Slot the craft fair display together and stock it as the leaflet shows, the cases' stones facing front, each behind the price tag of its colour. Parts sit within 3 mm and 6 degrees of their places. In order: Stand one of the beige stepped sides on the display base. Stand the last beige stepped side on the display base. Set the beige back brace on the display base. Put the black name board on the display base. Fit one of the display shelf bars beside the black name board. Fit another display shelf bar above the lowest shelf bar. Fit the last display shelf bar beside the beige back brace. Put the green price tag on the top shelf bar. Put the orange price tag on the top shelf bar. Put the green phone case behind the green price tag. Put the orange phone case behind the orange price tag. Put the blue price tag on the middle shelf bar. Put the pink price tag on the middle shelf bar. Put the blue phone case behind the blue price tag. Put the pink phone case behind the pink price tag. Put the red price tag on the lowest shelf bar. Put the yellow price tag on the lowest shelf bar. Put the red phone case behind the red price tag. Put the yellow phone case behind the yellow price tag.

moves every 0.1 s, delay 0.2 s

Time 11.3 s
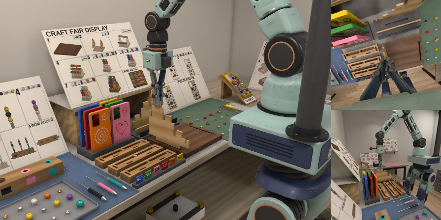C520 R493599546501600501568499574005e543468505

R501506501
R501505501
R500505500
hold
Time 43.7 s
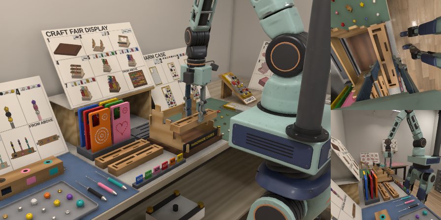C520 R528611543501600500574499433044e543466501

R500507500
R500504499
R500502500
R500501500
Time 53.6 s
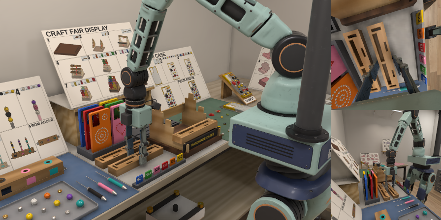C520 R475637512500600501575501434045e508490484

R500500500500500500490
R500498500500500500490
R500490500
R501480500
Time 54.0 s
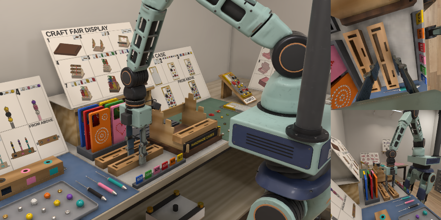C520 R475637512500600501575501434044e508490484

R503470499
R505462498
R508457498
R510457499500500499500
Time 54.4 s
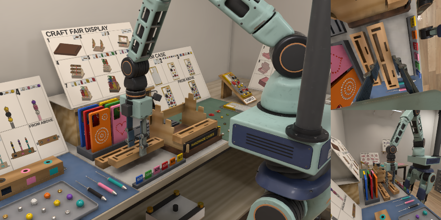C520 R476627512499600501575501434044e512484482

R514459503
R518462507
R522469513
R526477520
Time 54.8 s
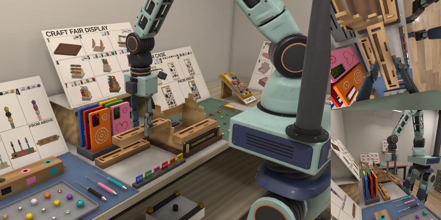C520 R481609512499600502575502434044e523472476

R531485526
R534490530
R535494533500501499500
R535497535
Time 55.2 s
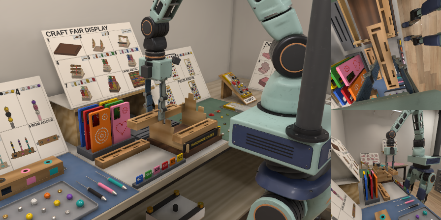C520 R493600522500600501575501433044e534464478

R534500536
R533502537
R529504537
R525505537
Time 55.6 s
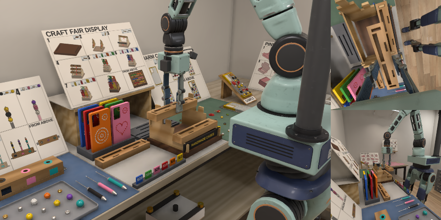C520 R510599539500600501574500433044e540463488

R519507534
R512509530
R506510517
R502509506500500500500
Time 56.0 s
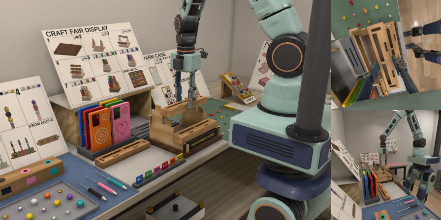C520 R519601552501600500574500433044e540465495

R500507500
R499504499
R500502500
R500501500
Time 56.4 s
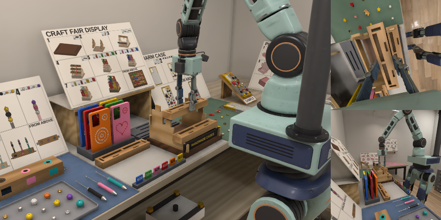C520 R519605555501600500574500433044e538469500

hold
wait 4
R499500500
R499501500
R499502500
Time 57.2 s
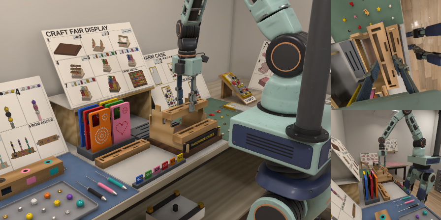C520 R519606555501600501574500433044e538469501

R499502500
R500501500
R500501500
R500503500
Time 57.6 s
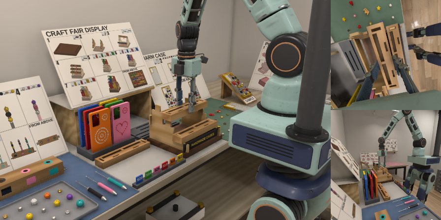C520 R519607555501600500574500433044e538469501

R500504500
R500503500
hold
R500503500500500500500
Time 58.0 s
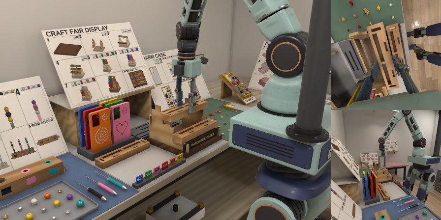C520 R519607555500600501574500433044e538470501

hold
hold
R500501500
R500499500
R500498500
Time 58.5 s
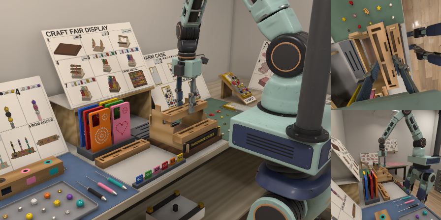C520 R519607555500600501574500433044e538470501

hold
hold
R500501500
R500502500
R500503500
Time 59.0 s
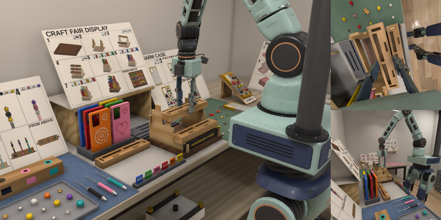C520 R519607555500600501574500433044e538469501

R500503500
hold
hold
hold
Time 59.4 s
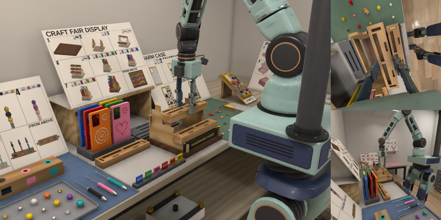C520 R519608555500600501574500433044e537470502

R500505500
R500510500
R500513500
R500511500
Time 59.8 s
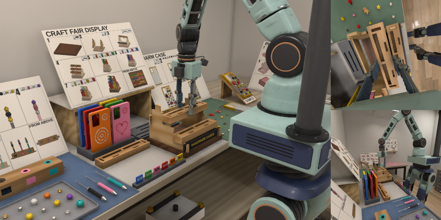C520 R519610555500600501574500433044e537471503

R500507500
R500502500
hold
hold
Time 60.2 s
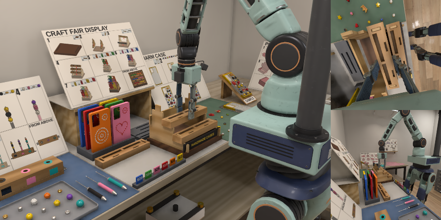C520 R519613555500600501574500433044e535473505

R500502500500500500514
R500502500500500500508
hold
hold
R500492500
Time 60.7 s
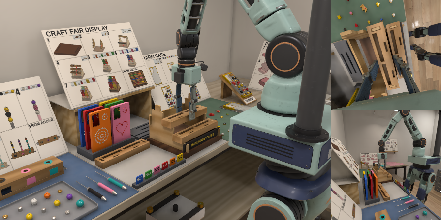C520 R519614555501600501574500433054e535473505

R500479500
R494473499
R482476497
R471483496500500500500
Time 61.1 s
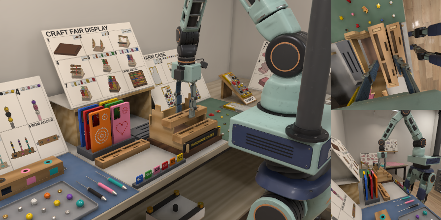C520 R519608555500600501574500433053e538469501

R464487493
R462491489
R460494486
R460500480
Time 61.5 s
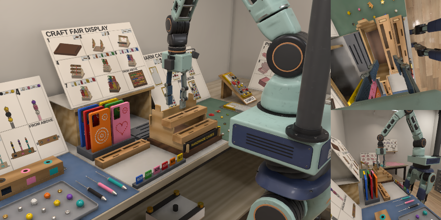C520 R508601553500600501574501433053e535469496

R463505474
R466512471
R466519471
R467526473
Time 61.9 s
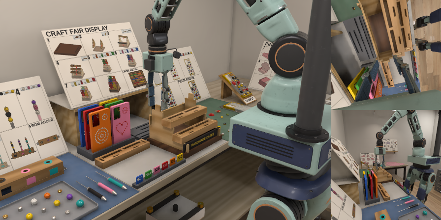C520 R489601543500600501574501433053e527472490

R467530474
R469532477
R470533478
R473531482
